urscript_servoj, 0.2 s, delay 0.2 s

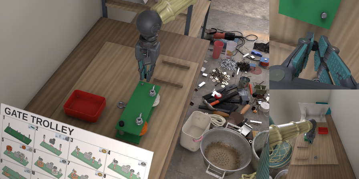R joints 129 31 54 110 -62 -68 -38, 678 -78 73, -1 0 -100, 98 18 -1, 13. Torso joints 411. Camera 287 699 875, 35 -61 -72, -86 -50 1
servoj([2.2430, 0.5397, 0.9369, 1.9170, -1.0810, -1.1932, -0.6555])
rq_move(225)
set_torso([0.411])

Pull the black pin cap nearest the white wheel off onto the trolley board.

servoj([2.1993, 0.5308, 0.9115, 1.9323, -1.1330, -1.1413, -0.6290])
rq_move(255)
